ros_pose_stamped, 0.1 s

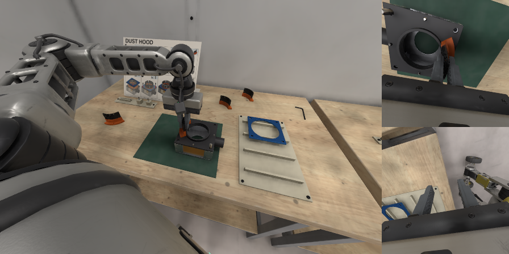R 361 -265 177, 0 0 -100, -94 -34 0, 48. L 357 253 90, 0 0 -100, -36 93 0, 9. Base. Head 35 45. Camera 106 47 402, 58 41 -71, 58 -82 0
right_pose: {position: {x: 0.3614, y: -0.2649, z: 0.1767}, orientation: {x: -0.817, y: 0.576, z: 0.000, w: 0.001}}
right_gripper: {position: 0.0480}
left_pose: {position: {x: 0.3566, y: 0.2529, z: 0.0902}, orientation: {x: 0.183, y: -0.983, z: -0.001, w: 0.000}}
left_gripper: {position: 0.0088}
base: {forward: 0.0000, left: 0.0000, turn_left: 0.000}
head: {pan: 0.616, tilt: 0.787}

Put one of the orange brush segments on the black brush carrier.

left_pose: {position: {x: 0.3572, y: 0.2521, z: 0.0845}, orientation: {x: 0.183, y: -0.983, z: -0.001, w: 0.000}}
left_gripper: {position: 0.0000}
base: {forward: -0.0001, left: 0.0000, turn_left: 0.000}
head: {pan: 0.615, tilt: 0.787}
